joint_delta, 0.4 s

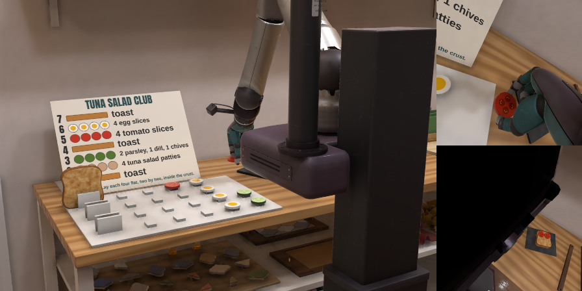R joints 12 51 6 104 37 -15 -32, 590 -63 84, 0 0 -100, 96 -28 0, 27, tips 15 17 124, 15 74 125, 6 45 62, -10 43 56, -22 42 51. Torso joints 854. Base. Camera -831 708 529, 87 -44 -24, -45 -89 -1

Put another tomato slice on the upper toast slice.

R618520499409432586483485t501512498i501489498m500499500r500500500l500500500 B500500500
